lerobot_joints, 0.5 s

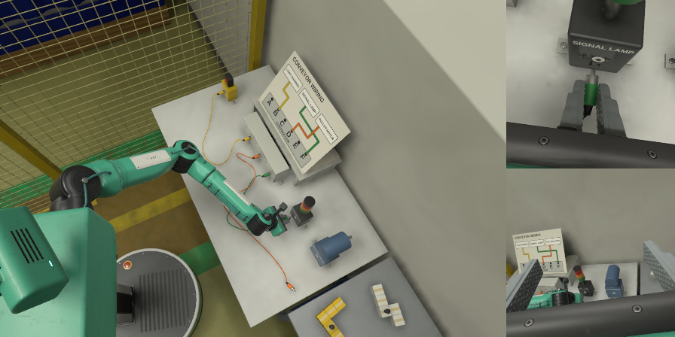R joints 47 46 8 142 -108 82 32, 466 -246 659, 81 56 -15, 56 -83 -11, 110. L joints 49 28 -74 81 16 -67 80, 723 193 69, 62 19 -77, 30 -96 1, 13. Torso joints 779. Base. Camera 468 -140 1460, 10 38 -92, 99 -16 5
{"right_j1.pos": 47.0, "right_j2.pos": 46.1, "right_j3.pos": 7.8, "right_j4.pos": 141.8, "right_j5.pos": -107.5, "right_j6.pos": 81.9, "right_j7.pos": 31.8, "right_grip.pos": 100, "left_j1.pos": 49.3, "left_j2.pos": 28.3, "left_j3.pos": -74.0, "left_j4.pos": 80.6, "left_j5.pos": 15.7, "left_j6.pos": -67.4, "left_j7.pos": 79.6, "left_grip.pos": 12, "t1.pos": 779.5, "forward.pos": 0.0, "left.pos": 0.0, "turn_left.pos": 0.0}

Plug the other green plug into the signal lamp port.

{"right_j1.pos": 47.1, "right_j2.pos": 46.1, "right_j3.pos": 7.8, "right_j4.pos": 141.7, "right_j5.pos": -107.5, "right_j6.pos": 81.8, "right_j7.pos": 31.8, "right_grip.pos": 100, "left_j1.pos": 50.5, "left_j2.pos": 25.8, "left_j3.pos": -75.0, "left_j4.pos": 73.9, "left_j5.pos": 16.5, "left_j6.pos": -63.3, "left_j7.pos": 78.8, "left_grip.pos": 0, "t1.pos": 779.2, "forward.pos": 0.0, "left.pos": 0.0, "turn_left.pos": 0.0}
